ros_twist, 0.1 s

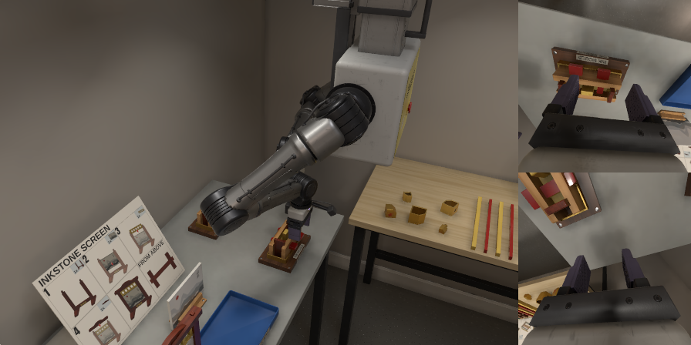R 267 -74 161, 0 0 -100, 97 -23 0, 52. L 168 102 142, 0 0 -100, 6 100 0, 75. Base. Camera -161 1259 1114, 32 -78 -53, -93 -38 0

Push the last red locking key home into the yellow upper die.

right_twist: {linear: {x: -0.001, y: -0.004, z: 0.010}, angular: {x: 0.00, y: 0.00, z: 0.00}}
right_gripper: {position: 0.092}
left_twist: {linear: {x: -0.029, y: 0.004, z: 0.076}, angular: {x: 0.00, y: 0.00, z: 0.00}}
left_gripper: {position: 0.094}
cmd_vel: {linear: {x: 0.000, y: 0.000}, angular: {z: 0.00}}
